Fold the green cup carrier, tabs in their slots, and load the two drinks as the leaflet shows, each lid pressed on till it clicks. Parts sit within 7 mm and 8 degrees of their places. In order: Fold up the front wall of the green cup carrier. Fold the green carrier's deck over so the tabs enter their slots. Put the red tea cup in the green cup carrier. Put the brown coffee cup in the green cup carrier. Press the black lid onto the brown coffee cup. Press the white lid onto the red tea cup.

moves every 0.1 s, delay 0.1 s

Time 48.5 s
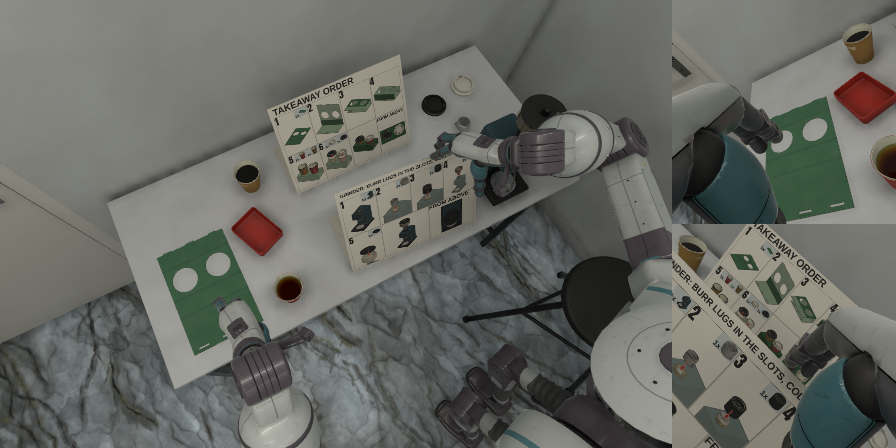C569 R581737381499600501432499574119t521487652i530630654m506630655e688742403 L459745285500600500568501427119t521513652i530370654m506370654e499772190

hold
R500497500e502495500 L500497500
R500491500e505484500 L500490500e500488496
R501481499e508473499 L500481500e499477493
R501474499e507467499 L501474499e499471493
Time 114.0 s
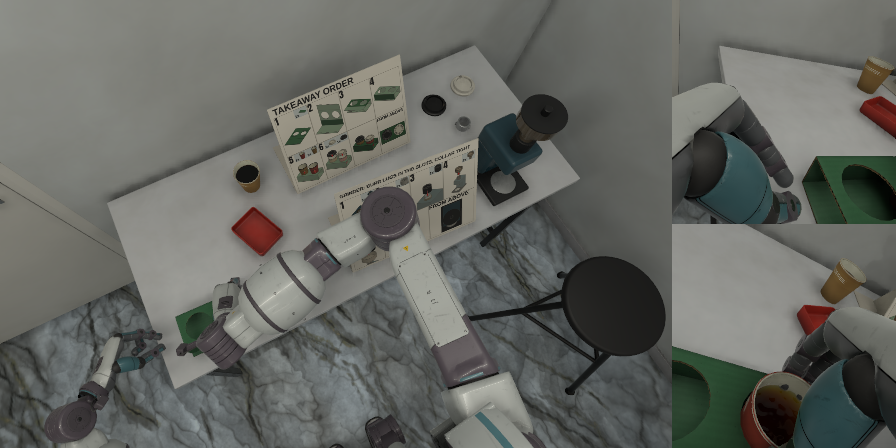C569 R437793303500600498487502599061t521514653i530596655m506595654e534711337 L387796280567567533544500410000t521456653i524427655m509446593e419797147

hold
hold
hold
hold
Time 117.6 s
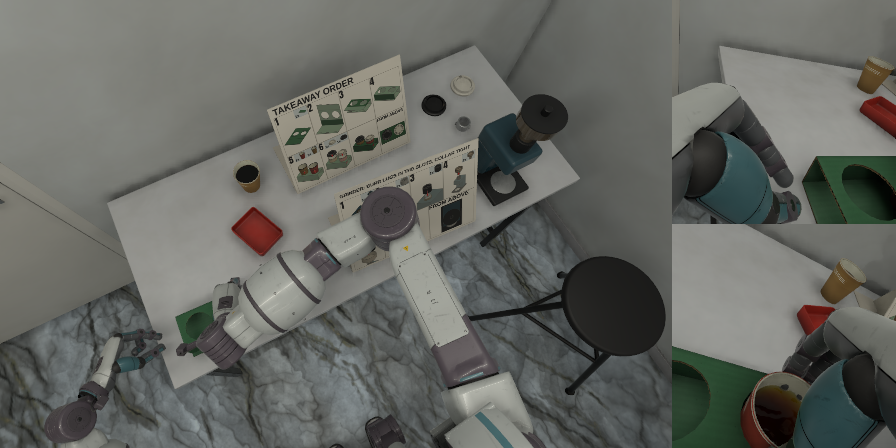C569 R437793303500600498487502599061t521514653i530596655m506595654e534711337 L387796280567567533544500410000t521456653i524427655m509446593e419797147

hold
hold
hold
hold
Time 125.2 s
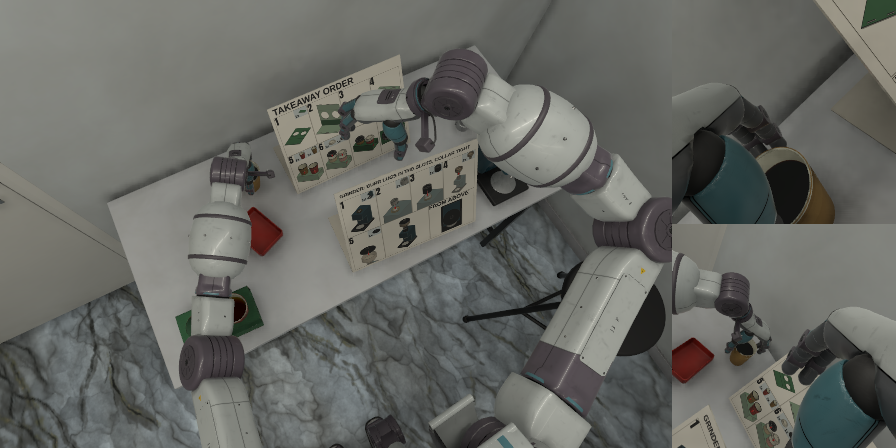C569 R524695376501600500412502547099t521498653i530618655m506618654e643682323 L438793406500600500521500402095t522500654i530384655m506384654e437750266

Lt500498500i500503500m500504500
Lt500495500i500507500m500507500
Lt500491500i500510500m500510500
Lt500490500i500511500m500511500
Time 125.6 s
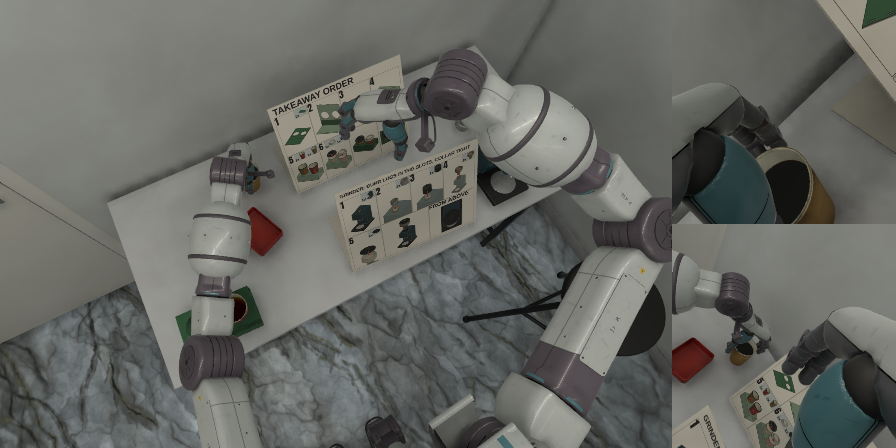C569 R524695376501600500412502547099t521498653i530618655m506618654e643682323 L438793406500600500521500402087t522496654i530389655m506389654e437750266

Lt500490500i500511500m500511500
Lt500491500i500511500m500511500
Lt500503500i500511500m500511500
Lt500500499i500501500m500499500
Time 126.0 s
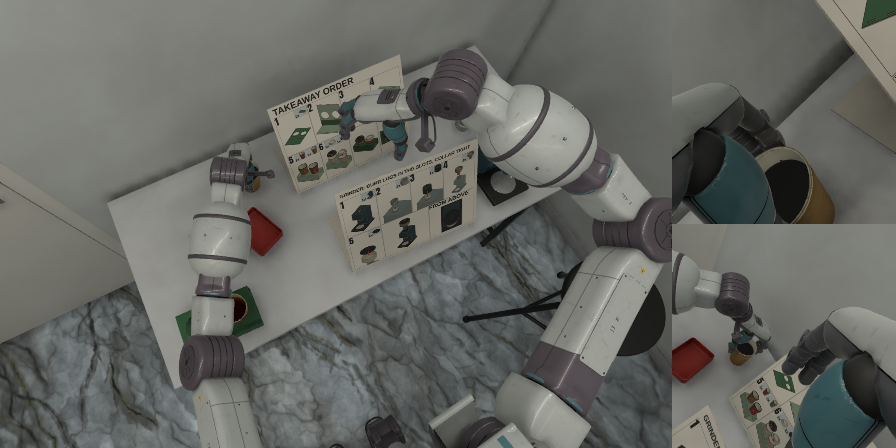C569 R524695376501600500412502547099t521498653i530618655m506618654e643682323 L438793406500600500521500402067t522490654i530402655m506402655e437750266

Lt500493500i500501500m500498500
Lt500486499i499501499m500498499
Lt500487499i499504499m500502499
Lt501487499i500509499m500506499
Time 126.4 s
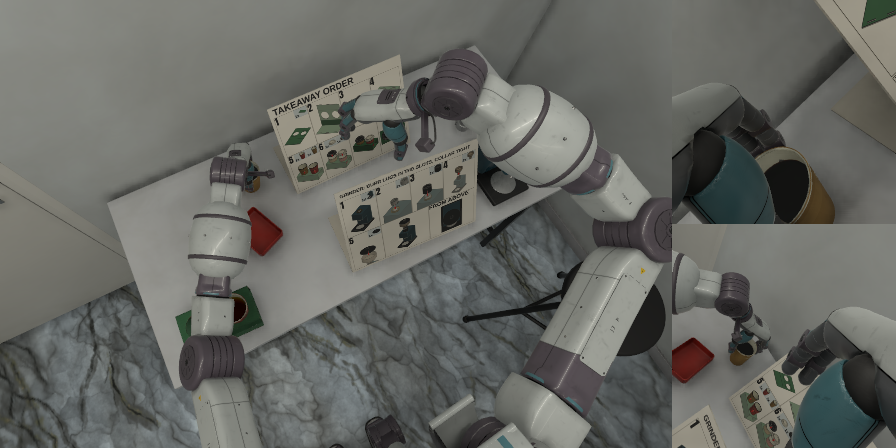C569 R524695376501600500412502547099t521498653i530618655m506618654e643682323 L438793406500600500521500402066t521486653i530400654m505400654e437750266

Li500510499m500507499
hold
Lt500488499i500510499
hold
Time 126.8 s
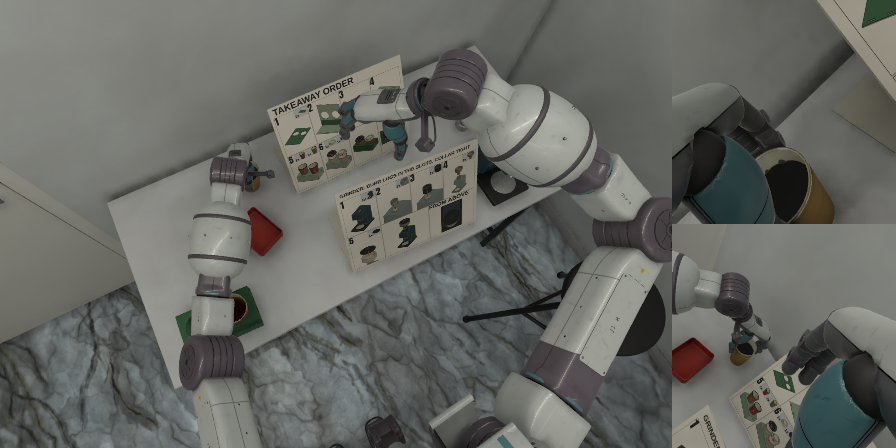C569 R524695376501600500412502547099t521498653i530618655m506618654e643682323 L438793406500600500521500402063t522486653i530403654m505402654e437750266

L500494500
L500488500
L500480500
L500474500
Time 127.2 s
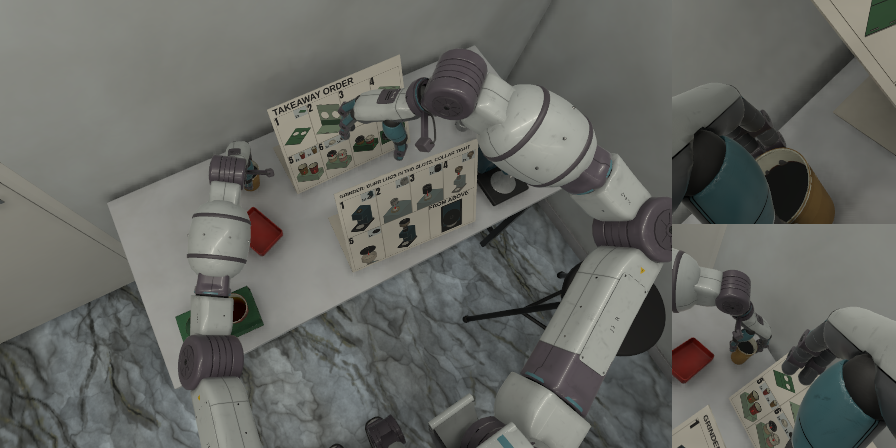C569 R524695376501600500412502547099t521498653i530618655m506618654e643682323 L438790406500600500521500402062t521486653i530403654m505403654e437749267

L500467499
L500461498
L498459491e486488498
L496458482e479493492
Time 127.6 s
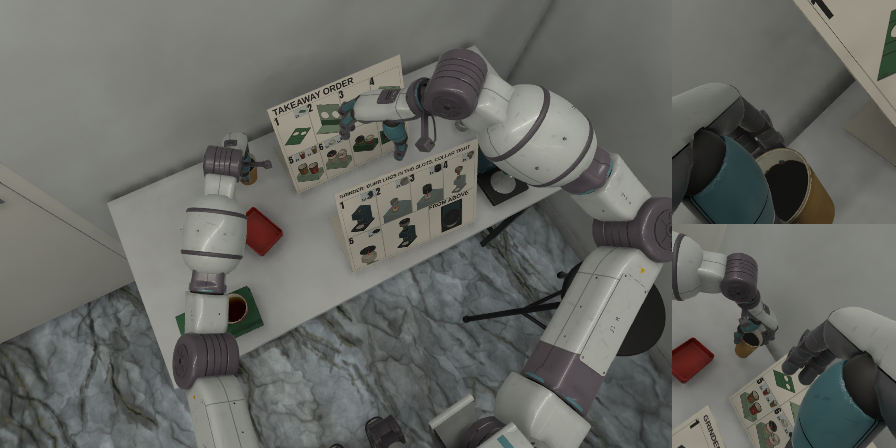C569 R524695376501600499412502547099t521498653i530618655m506618654e643682323 L438775405500600500520500402062t521485653i530404654m505403654e434745267

L491466468500501500500e471505481
L490477457t501487499i499509499m501505499e468515473
L487489451499501499500
L488495449
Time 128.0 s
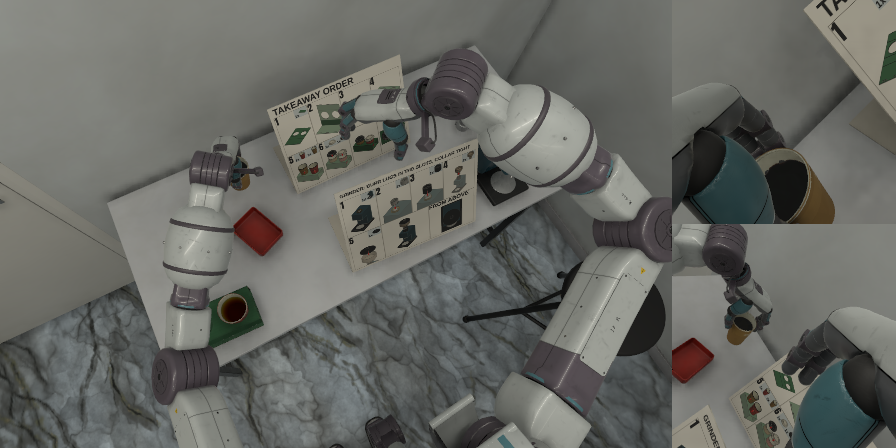C569 R524695376501600499412501547099t521498653i530618655m506618654e643682323 L435765389499600501519501402061t521485653i530404654m506403654e421750257

L488498449
L489498448499501500500
L488498448498502500500
L487498448
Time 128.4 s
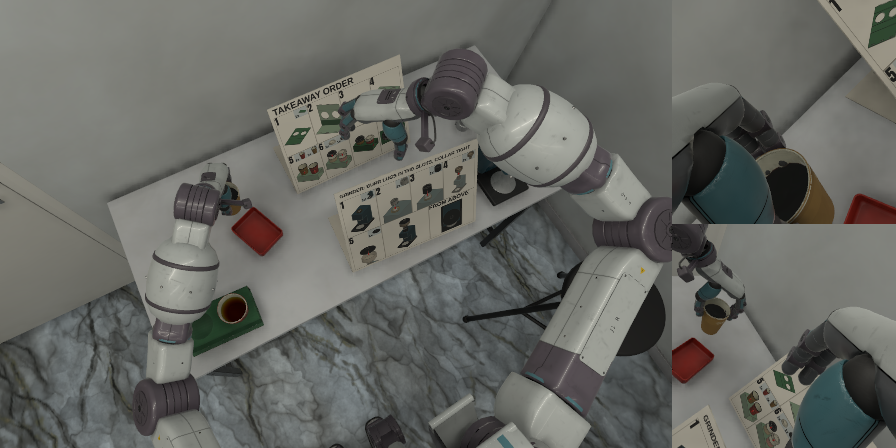C569 R524695376501600499412501547099t521498653i530618655m506618654e643682323 L430764368499600501518501402061t521485653i530404654m506403654e411759241

L487498449498501499500
L488498449499501499500e476510460
L488498448
L488497448499501499500
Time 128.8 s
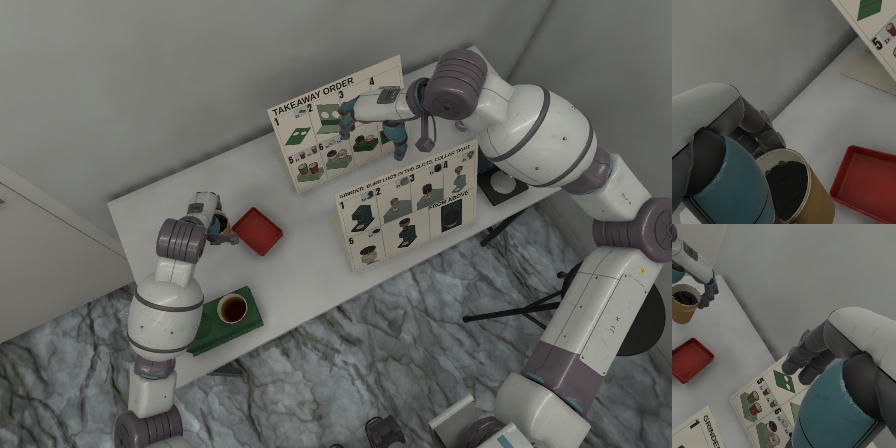C569 R524695376501600499412501547099t521498653i530618655m506618654e643682323 L426763348499600501517501401061t521485653i530404654m506403654e401763225

L488498448
L488498448498501500500
L487498448498501500500
L488497449
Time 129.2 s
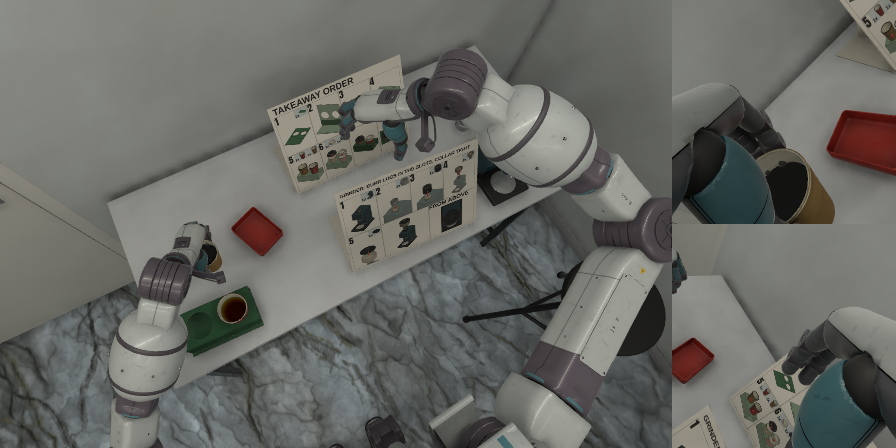C569 R524695376501600499412501547099t521498653i530618655m506618654e643682323 L422762329499600501516501401061t521485653i530404654m506403654e396766212

L488498448499501499500
L488498448499502499500
L488500449
L488502453
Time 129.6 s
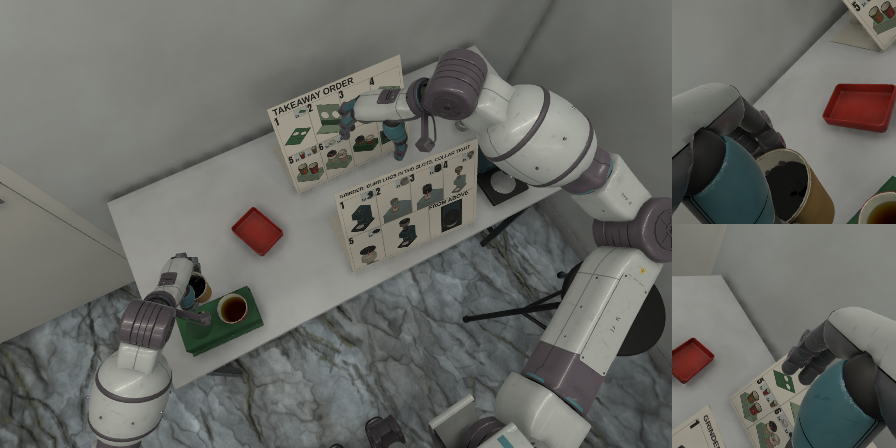C569 R524695376501600499412501547099t521498653i530618655m506618654e643682323 L417761306500600501514501401061t521485653i530404654m506403654e389767187

L490511461499501500500
L493519470
L496525482
L498524491
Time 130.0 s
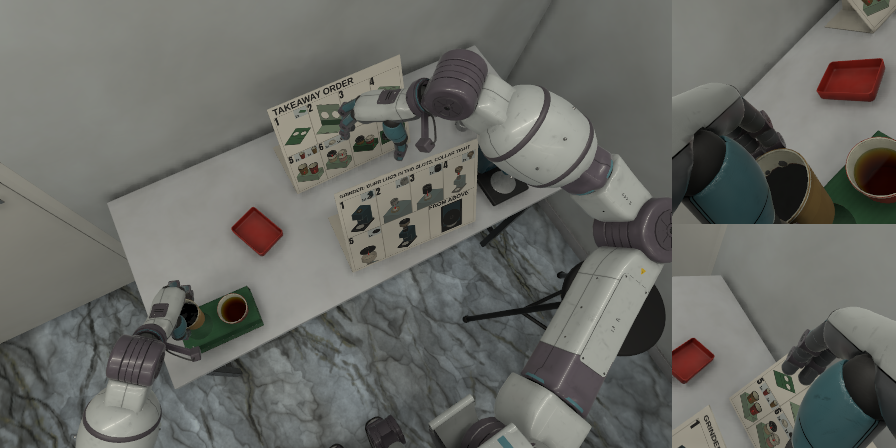C569 R524695376501600500412501547099t521498653i530618655m506618654e643682323 L414768293499600500513501401061t521485653i530404654m506403654e387768171

L499520498
L500514500
L500508500
hold
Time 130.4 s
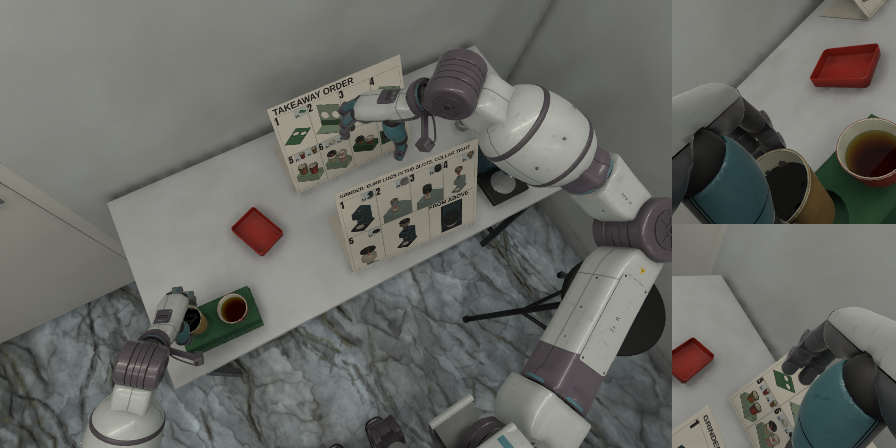C569 R524695376501600499412502547099t521498653i530618655m506618654e643682323 L414774293500600500513500401061t521485653i530404654m506403654e389770167

hold
hold
hold
L502504498
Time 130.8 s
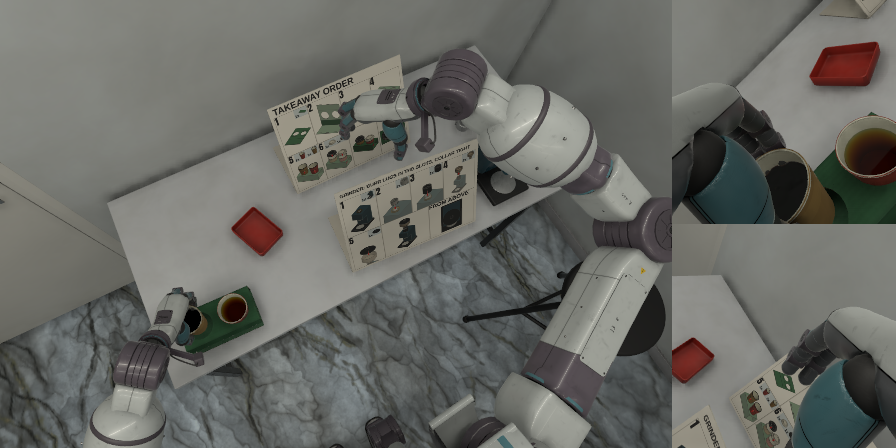C569 R524695376502600500412502547099t521498653i530618655m506618654e643682323 L414774293500600500513500401061t521485653i530404654m506403654e389770167

L503509496
L503516496
L502521497
L501525498
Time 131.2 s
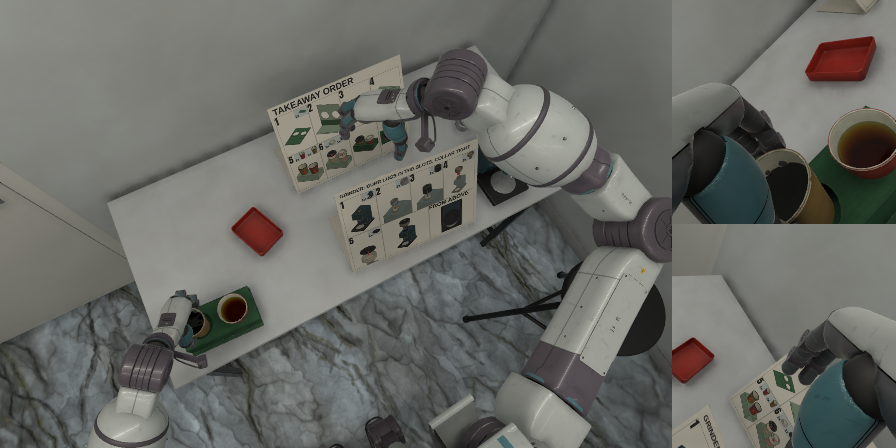C569 R524695376501600500412502547099t521498653i530618655m506618654e643682323 L415779291500600500513500401061t521485653i530404654m506403654e390771165

L501526499
L500523500
L500519500
L500513500
